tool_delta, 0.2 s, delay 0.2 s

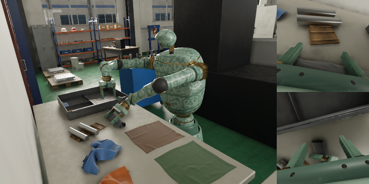R -246 444 1248, 0 100 0, 85 0 52, 80. L -229 544 1069, -76 45 -47, -52 1 85, 100. Base. Camera 570, -2 32 95, 100 7 0

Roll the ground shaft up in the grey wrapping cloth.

R500500500 L498499508500500500501
